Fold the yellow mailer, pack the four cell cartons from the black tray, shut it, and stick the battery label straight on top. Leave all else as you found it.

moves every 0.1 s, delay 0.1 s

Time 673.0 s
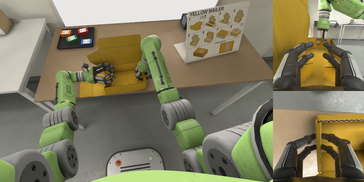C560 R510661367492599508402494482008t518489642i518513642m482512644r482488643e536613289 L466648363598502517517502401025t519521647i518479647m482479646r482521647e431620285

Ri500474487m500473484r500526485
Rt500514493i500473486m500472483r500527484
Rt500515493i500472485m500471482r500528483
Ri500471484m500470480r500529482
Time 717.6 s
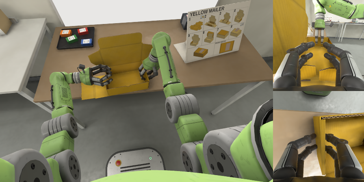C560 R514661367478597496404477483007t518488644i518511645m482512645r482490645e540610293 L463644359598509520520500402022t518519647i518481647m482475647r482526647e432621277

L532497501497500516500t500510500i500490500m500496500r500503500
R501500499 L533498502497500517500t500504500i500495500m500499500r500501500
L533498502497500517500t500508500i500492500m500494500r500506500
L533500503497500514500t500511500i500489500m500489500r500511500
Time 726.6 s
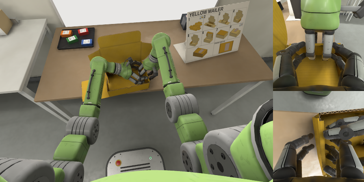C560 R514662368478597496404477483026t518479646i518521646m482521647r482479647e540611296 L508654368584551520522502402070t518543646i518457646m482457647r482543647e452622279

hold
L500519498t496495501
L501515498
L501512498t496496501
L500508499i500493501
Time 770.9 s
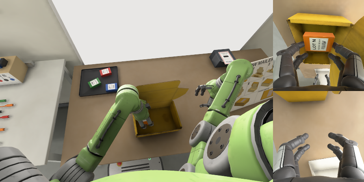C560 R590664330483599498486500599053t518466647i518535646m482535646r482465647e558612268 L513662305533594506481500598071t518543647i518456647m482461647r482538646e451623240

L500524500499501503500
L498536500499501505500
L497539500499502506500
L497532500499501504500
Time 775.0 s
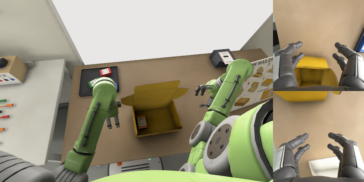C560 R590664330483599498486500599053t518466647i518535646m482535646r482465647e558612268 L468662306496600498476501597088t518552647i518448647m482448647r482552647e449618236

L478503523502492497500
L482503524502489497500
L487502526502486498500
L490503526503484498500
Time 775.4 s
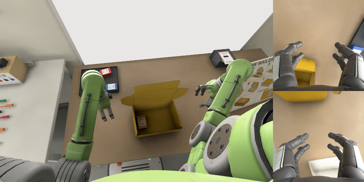C560 R590664330483599498486500599053t518466647i518535646m482535646r482465647e558612267 L460664317501600499464502593088t518552647i518448647m482448647r482552647e450619243

L491504525503483498500
L491504525503483498500
L490503526502483498500
L490502526502483499500
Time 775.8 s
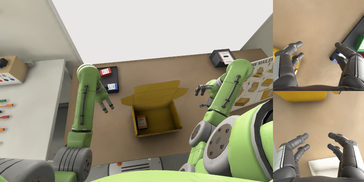C560 R590664329483599498486500599053t518466647i518535646m482535646r482465647e558612267 L456666328505600502443501582088t518552647i518448647m482448647r482552646e450619252

L490501526503483498500
L490502526503484498500
L491503526503484498500
L494504525503483499500
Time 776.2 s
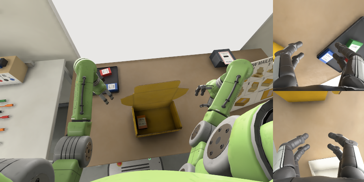C560 R590664329483599498486500599053t518466647i518535646m482535646r482465647e558612267 L451667340507600505425501566088t518552647i518448647m482448647r482552646e449618260

L496503524503483500500m500499500r500501500
L498503524503483500500
L499503524503483500500
L500504524503483500500
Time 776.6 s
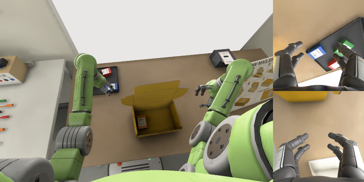C560 R590664329483599498486500599053t518466647i518535646m482535646r482465647e558612267 L449669351506599510411501545088t518552647i518448647m482448647r482552647e448618268

L500503524503483500500
L499503524503483500500
L498504524503483500500
L498504524503483500500
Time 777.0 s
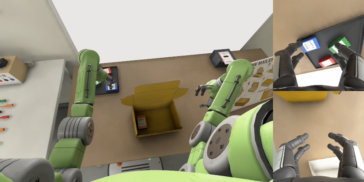C560 R590664329483599498486500599053t518466647i518535646m482535646r482465647e558612267 L449670362503599514402500522088t518552647i518448647m482447647r482552647e448616276

L499504524503483500500t500501500i500499500m500499500r500501500
L500503524503483500500
L500503524503484500500
L499502524503484500500
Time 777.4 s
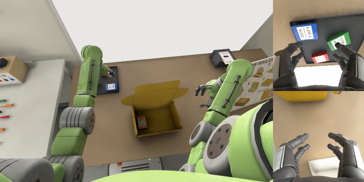C560 R590664329483599498486500599053t518466647i518535646m482535646r482465647e558612267 L448672374499598517400500494090t518553647i518447647m482447647r482553647e449612287

L498503523503484500500
L497506524502486500500
L495509524502489500500
L494510525502491500500
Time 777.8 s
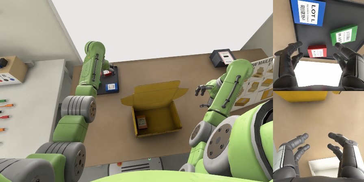C560 R590664329483599498486500599053t518466647i518535646m482535646r482465647e558612267 L447674383495598519403500474090t518553647i518447647m482447647r482553647e450609294

L494510522502493500500
L496505513502496501500
L499501504
hold
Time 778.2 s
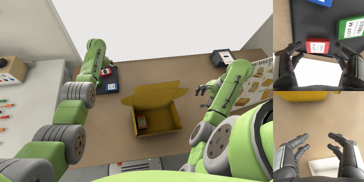C560 R590664329483599498486500599053t518466647i518535646m482535646r482465647e558612266 L445678392492598520407500464090t518553647i518447647m482447647r482553647e449603303

L500499498
hold
hold
L499509501
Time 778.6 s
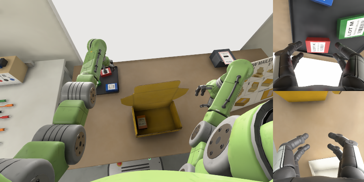C560 R590664329483599498486500599053t518466647i518535646m482535646r482465647e558612267 L445678393492598521407500464090t518553647i518447647m482447647r482553647e449603303

L498517502
L498517502
L499511501
hold
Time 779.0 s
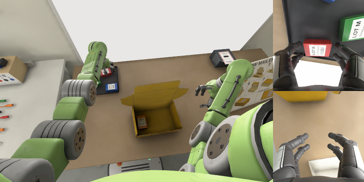C560 R590664329483599498486500599053t518466647i518535646m482535646r482465647e558612267 L445684393492598520407500464090t518553647i518447647m482447647r482553647e449603306

hold
L499500498
hold
Lt501495500i500504500m500505500r500495500
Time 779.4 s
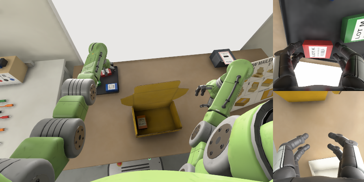C560 R590664329483599498486500599053t518466647i518535646m482535646r482465647e558612267 L444685394492598521407500464090t518553647i518447647m482447647r482553647e449603306

hold
Lt500496500
Lt500501500i500502500m500502500r500497500
Lt500493500i500513500m500512500r500487500
Lt500484499i500525498m500525498r500475498
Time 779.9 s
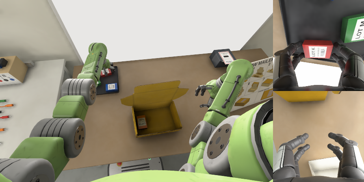C560 R590664329483599498486500599053t518466647i518535646m482535646r482465647e558612267 L444685394492598521407500464084t519549647i518449647m482452647r482547647e449603306

Lt500477497i500533495m500532495r500469495
Lt500505500i500495500m500495500r500506500
Lt500498500i500510499m500510499r500489499
Lt500490499i500521497m500521497r500478497
Lt500481497i500531494m500531493r500468493
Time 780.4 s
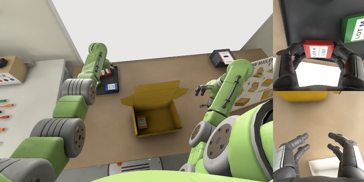C560 R590664329483599498486500599053t518466647i518535646m482535646r482465647e558612267 L444685394492598521407500464071t519544647i518457646m482457647r482544647e449603306

Lm500530494r500468493
Lt500486498i500524496m500524496r500473495
Lt500491499i500518498m500519497r500479497
Lt500494500i500514499m500514499r500484499
Lt500496500i500511499m500511499r500487499
Lt500496500i500509500m500510499r500487499
Lt500493500i500513499m500513499r500483498
Lt500490499i500516498m500517498r500479497
L500496499t500489499i500518498m500519498r500478497
L500491499m500518498r500479497
L500485497t500492499i500516498m500517498r500481498
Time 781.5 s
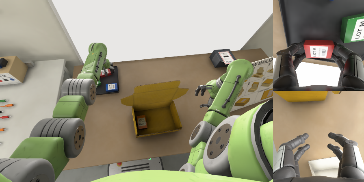C560 R590664329483599498486500599053t518466647i518535646m482535646r482465647e558612267 L444685394492598520407500464070t519544647i518458646m482458647r482543646e449603306

L501481491t500493499i500514498m500515498r500483498e500509487
L502479488t500494500i500513499m500514499
L501478487m500513499r500484499
L501483490i500512499
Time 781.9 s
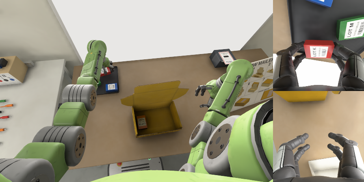C560 R590664329483599498486500599053t518466647i518535646m482535646r482465647e558612267 L445677391492597521407500464070t519544646i518458646m482458647r482544646e450606300

L501492494t500492499i500514499m500514498r500483498
Lt500491499i500516498m500517498r500480497
Lt500490499i500517498r500479497
Lt500491499i500516498r500481497
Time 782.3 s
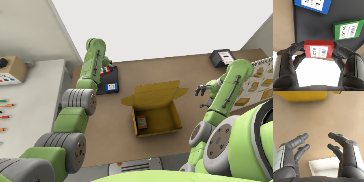C560 R590664329483599498486500599053t518466647i518535646m482535646r482465647e558612267 L445674389492597521407500464070t519544646i518458646m482458647r482544647e450607298

L499498494500504500500t500493500i500514499m500515499r500483499
L500496484500511499500t500494500i500513499m500514499r500484499
L500495477499516499500i500512499m500513499r500485499
L499495475499517500500t500492500i500513499m500514499r500483498
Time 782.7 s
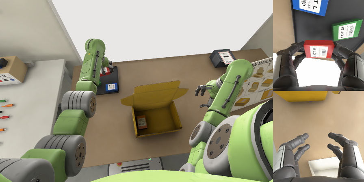C560 R590664329483599497486500599053t518466647i518535646m482535646r482465647e558612266 L446673386494598521404500471070t519544647i518458646m482458647r482544647e449609295

L499495475498518500500t500490499i500516498m500516498r500480497
L500496475498518500500i500517498m500517498r500479497
L500496476498518499500
L500495476498518499500t500492500i500516499m500516498r500481498
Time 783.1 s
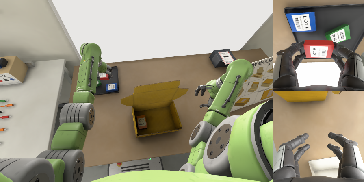C560 R590664329483599498486500599053t518466647i518535646m482535646r482465647e558612267 L446671376499598520400500497070t519544647i518458646m482458647r482543646e448614286

L500495475498518500500t500493500i500514499m500515498r500483498
L501496473498517500500t500494500i500513499m500514499r500484499
L501498471498517500500t500493499r500483498
L501499471498518500500t500491499i500516498m500516498r500481498
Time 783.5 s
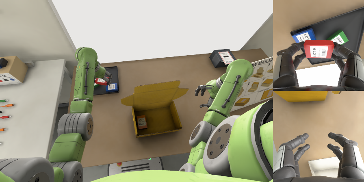C560 R590664329483599497486500599053t518466647i518535646m482535646r482465647e558612267 L447670365505598518403501522070t519544647i518458647m482458647r482544647e447617277

L500499471498518501500t500490499i500517498m500518498r500479497
L501499471499518501500r500480497
L501499471499517500500t500491499i500516498m500516498r500481498
L500498471498517500500t500492499i500515498m500515498r500482498
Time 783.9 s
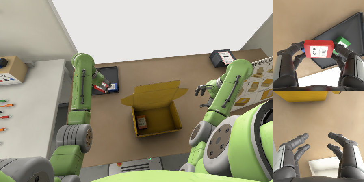C560 R590664329483599497486500599053t518466647i518535646m482535646r482465647e558612267 L447669353507599515412500547070t519544647i518458647m482458647r482543646e447619268

L499497471498518500500t500493500i500514499r500483499
L500498470498518500500t500494500i500513499m500513499r500484499
L504498470498517501500i500512499
L509496471497516503500t500492500i500514499m500515499r500482498
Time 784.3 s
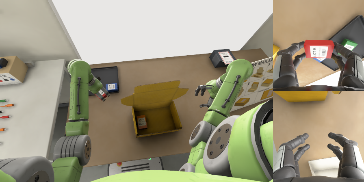C560 R590664329483599498486500599053t518466647i518535646m482535646r482465647e558612267 L447669341510599511426501568070t519544647i518458647m482458647r482544647e447621259

L513495473497515504500t500490499i500516498m500517498r500479497
L515495473497515504500i500517498m500518498
L515495472496515504500
Re500499500 L514496472496515504500t500491499i500516498m500517498r500481498e503501485
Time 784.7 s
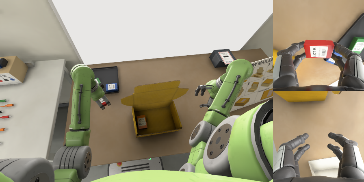C560 R590664329483599498486500599053t518466647i518535646m482535646r482465647e558612267 L452667330507600506443499582070t519544647i518458647m482458647r482543647e449621251

L514496472497515503500t500493499i500515498m500515498r500482498
L514496472497515503500i500514498m500514498r500483498
L516495473497513504500t500493500i500513499r500484499
L519494474498510504500i500512499m500513499
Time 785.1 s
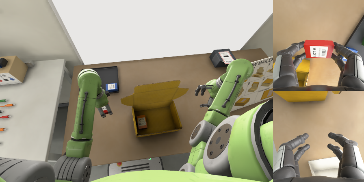C560 R590663329483599497486500599053t518466647i518535646m482535646r482465647e558611267 L458665318502600501463500593070t519544646i518458646m482458647r482544647e450621243

L521493475498508503500t500493500
L522492476498507503500t500492500i500513499m500514499r500482498
L523492477498507503500t500491499i500515498m500516498r500480497
L523492477498507504500i500516498m500517498
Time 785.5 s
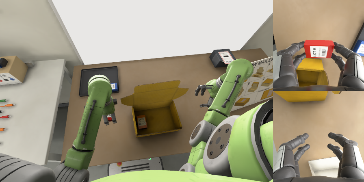C560 R590663330483599497486500599053t518466647i518535646m482535646r482465647e558611268 L467662308496600498475501597070t519544647i518458647m482458647r482544647e449618236

L527494481499505502500
L533496489500503498500i500515499m500516498r500482498
L538497495500501495500t500493500i500514499m500514498r500483498
L539498497500500495500t500494500i500513499r500484499
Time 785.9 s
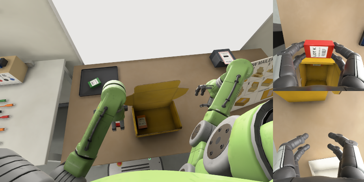C560 R590663330483599498486500599053t518466647i518535646m482535646r482465647e558611268 L478659300493600498483501599070t519544646i518458647m482458647r482543647e448615235

L540498500501500493500i500512499m500513499
L542499505502500489500t500493500i500513499m500514499
L543500508503500486500t500491499i500515498m500516498r500481497
L543501509503500485500t500490499i500517498m500517498r500480497
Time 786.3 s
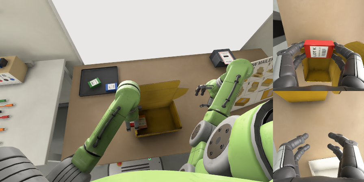C560 R590663330483599498486500599053t518466647i518535646m482535646r482465647e558611267 L496659301503600500483501599070t519544647i518458647m482458647r482544647e451615240

L540503507503499488500
L535508505t500492500i500516498r500481498
L532511504501500497500t500493499i500514498m500515498r500483498
L531512504t500494500i500513499m500514499r500484499
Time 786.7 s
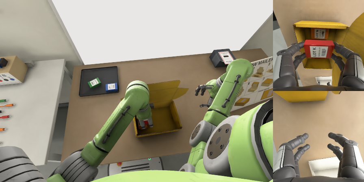C560 R590663330483599498486500599053t518466647i518535646m482535646r482465647e558611267 L513661304517598503483500598070t519544647i518458647m482458647r482543646e455618245

L524509504
L511504502m500513499
Lt500491499i500515498m500516498r500481497
Lt500489499i500517498m500518498r500478497
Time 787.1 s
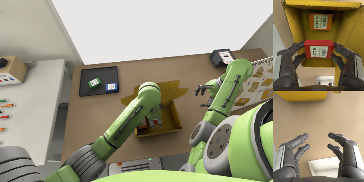C560 R590664329483599498486500599053t518466647i518535646m482535646r482465647e558611267 L523665306518598503483500599070t519544647i518458647m482458647r482544647e460620249

L499499499i500518498
L499506499t500491499i500517498m500517498r500480497
L498518500501500499500t500492499i500515498m500516498r500482498
L497526500501500498500t500493499i500514498m500514498r500483498
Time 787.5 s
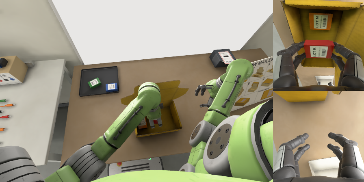C560 R590663330483599498486500599053t518466647i518535646m482535646r482465647e558611268 L523667306519598503483500599070t519544647i518458647m482458647r482543647e459621248

L497528499501500497500t500494500i500513499r500484499
L497525499i500512499m500513499
L498519499r500485498
L498514499t500492500i500514499m500514499r500482498
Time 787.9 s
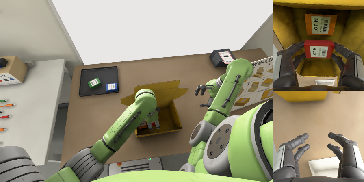C560 R590663329483599498486500599053t518466647i518535646m482535646r482465647e558611267 L522677306522598504483500599070t519544647i518458646m482458647r482544647e457625246

L497512499t500490499i500516498m500517498r500480497
L496510499i500517498
L495507498
L495505498t500492499i500515498m500516498r500482498
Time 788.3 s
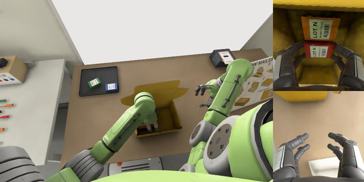C560 R590663329483599498486500599053t518466647i518535646m482535646r482465647e558611267 L521683306522598504483500599070t519544647i518458647m482458647r482543646e456626246

L496502498t500493499i500514498m500515498r500483498
L497501498t500494500i500513499m500514499r500484499
Li500512499m500513499r500485499
hold
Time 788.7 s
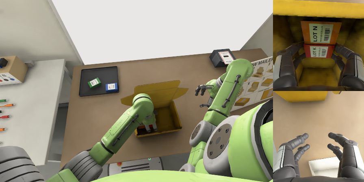C560 R590663330483599498486500599053t518466647i518535646m482535646r482465647e558611267 L520684306522598504483500599070t519544646i518458646m482458647r482543647e456627245

Lt500492500i500514499m500515499r500482498
Lt500490499i500516498m500517498r500480497
Lt500495499i500508499m500509499r500490499
Lt500501500i500500501m500499500r500500501
Li500499500r500501500
Lt500502500i500499500m500499500r500502500
Lt500502500i500498500m500498500r500502500
